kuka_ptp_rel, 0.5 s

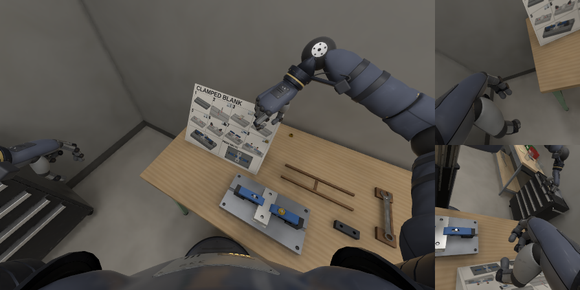R joints 78 48 -69 95 120 -89 -68, 467 -163 312, -2 3 -100, -45 89 3, 19, tips 17 23 106, 17 71 108, 6 43 75, -10 40 66, -21 39 60. L joints 99 116 -99 132 82 -55 7, 351 429 272, 0 0 -100, -98 18 0, 49, tips 15 -15 124, 24 -78 125, 6 -79 125, -10 -40 66, -21 -39 60. Torso joints 838. Base. Camera 124 -1 681, 59 -1 -80, -1 -100 0

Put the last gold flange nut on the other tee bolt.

R: PTP_REL {A1 -0.56, A2 8.75, A3 1.88, A4 -10.45, A5 -6.38, A6 8.93, A7 12.27}
R: GRIP(18.9)
L: GRIP(49.1)
